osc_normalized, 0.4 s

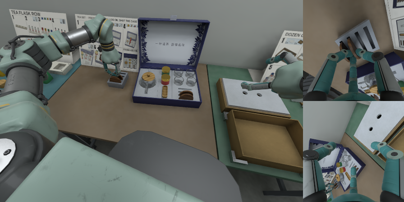R 514 -209 248, 77 13 -63, -62 -8 -78, 95, tips 0 -56 147, 49 28 147, -48 28 147. L 514 416 76, -4 -1 -100, 99 17 -4, 5, tips 0 15 147, 7 -5 146, -6 -5 146. Base. Head 22 52. Camera 95 28 521, 56 23 -79, 37 -93 0

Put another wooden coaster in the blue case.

[0.000, 0.000, 0.000, 0.000, 0.000, 0.000, -0.35, 0.000, 0.000, 0.000, 0.000, 0.000, 0.000, 0.000, 0.000, 0.000, 0.002, 0.001, 0.114, 0.000, 0.000, 0.000, 1.00, 0.000, 0.000, 0.000, 0.000, 0.000, 0.000, 0.000, 0.000, 0.000, 0.000, 0.000, 0.000, 0.000, 0.000]
